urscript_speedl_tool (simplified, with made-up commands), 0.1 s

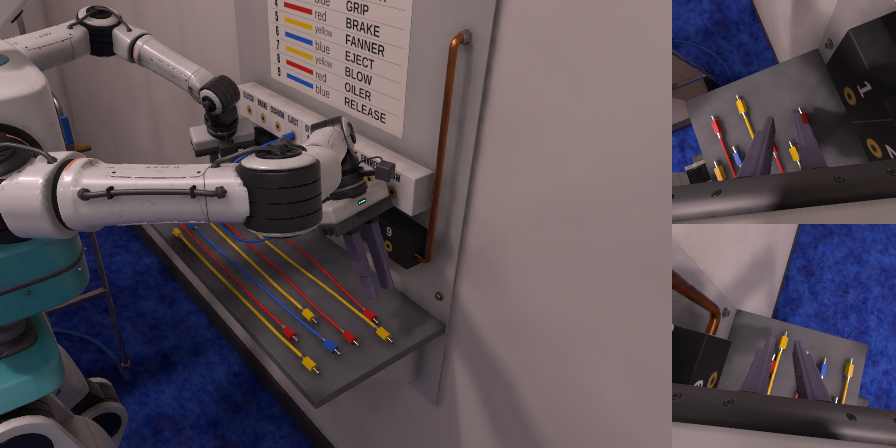R 77 583 743, 31 91 -29, -71 2 -70, 27. L -254 604 1165, -11 92 38, 92 -4 38, 26. Camera 687, 0 53 85, 100 -1 0

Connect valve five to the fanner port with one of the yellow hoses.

right: speedl(in_tool([-0.024, 0.003, 0.139, -0.18, -0.01, 0.45]), a=5)
right: rq_move(202)
left: speedl(in_tool([-0.024, -0.012, 0.063, 0.11, -0.05, -0.60]), a=5)
left: rq_move(202)
